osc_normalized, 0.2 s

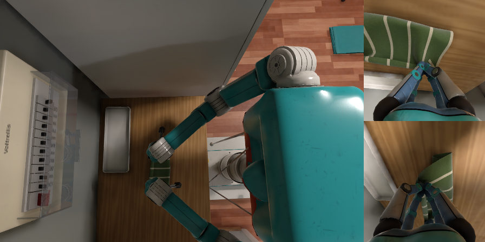R 449 -88 61, 21 -2 -98, -53 84 -13, 4, tips 0 -9 123, 6 0 127, 0 9 125, -7 0 125. L 462 54 61, 22 -1 -98, -76 63 -17, 0, tips 0 4 126, 6 0 128, 0 -6 125, -8 0 123. Base. Camera 337 -31 1111, -1 -18 -98, -100 5 0

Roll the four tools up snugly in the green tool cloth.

[0.151, -0.001, -0.101, 0.017, 0.091, -0.001, 1.00, 0.000, 0.000, 0.000, 0.000, 0.000, 0.000, 0.000, 0.000, 0.000, 0.000, 0.000, 0.000, 0.157, -0.013, -0.096, -0.008, 0.089, 0.000, 1.00, 0.000, 0.000, 0.000, 0.000, 0.000, 0.000, 0.000, 0.000, 0.000, 0.000, 0.000, 0.000, 0.000, 0.000, 0.000]
